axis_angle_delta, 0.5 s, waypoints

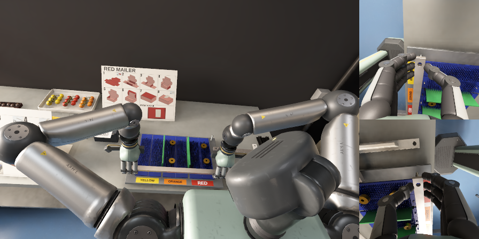R 389 -53 64, -3 -2 -100, -100 2 3, 16, tips 0 -19 145, 23 15 146, 0 15 147, -23 15 146. L 395 329 63, -5 1 -100, 100 -1 -5, 16, tips 0 19 145, 23 -15 147, 0 -16 147, -23 -16 147. Base. Camera -83 214 806, 73 -9 -68, -2 -99 11

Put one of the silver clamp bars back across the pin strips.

right position: 0.4 -0.4 -0.8; rotation: -0.20 -0.70 -0.69 0.2; gripper: 0.1; thumb: 0.0 1.8 -0.8; index: 0.0 -0.8 -0.3; middle: 0.0 -1.1 -0.4; ring: 0.0 -1.0 -0.3
left position: 0.3 -0.4 -0.8; rotation: 0.45 -0.23 0.86 0.1; gripper: 0.2; thumb: 0.0 -1.9 -0.8; index: 0.0 1.0 -0.4; middle: 0.0 1.1 -0.4; ring: 0.0 1.0 -0.4
base: 0.0 0.0 0.0
